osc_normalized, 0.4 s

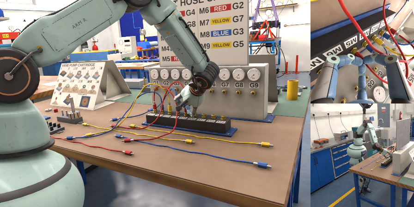R 593 -120 888, 51 58 -63, 39 50 78, 4, tips 0 -8 128, 10 5 133, -10 5 133. Base. Camera -315 -592 1179, 80 55 -25, 55 -83 -9

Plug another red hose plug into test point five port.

[-0.008, 0.001, 0.064, 0.000, 0.000, 0.000, 1.00, 0.000, 0.000, 0.000, 0.000, 0.000, 0.000, 0.000, 0.000, 0.000, 0.000, 0.000, 0.000]
